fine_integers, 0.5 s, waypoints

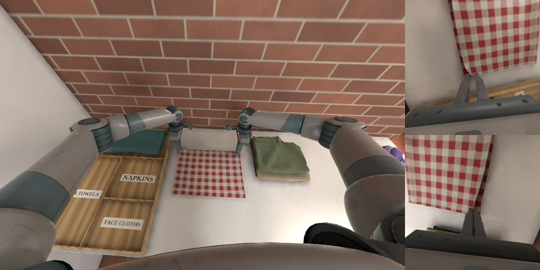R 578 -274 832, -16 4 -99, 97 -17 -17, 2. L 634 76 832, -17 3 -99, -97 17 17, 16. Base. Head -7 51. Camera 133 -10 1577, 63 -7 -78, -11 -99 0
57816,-27386,83167,-22990,-19354,1535,197,63383,7606,83209,19456,-23146,-1927,1586,0,0,0,-1137,8838

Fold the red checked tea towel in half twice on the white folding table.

58675,-27446,81744,-23681,-19934,582,3297,65376,7178,85438,19764,-23500,-1272,3637,25,5,3,-1137,8838
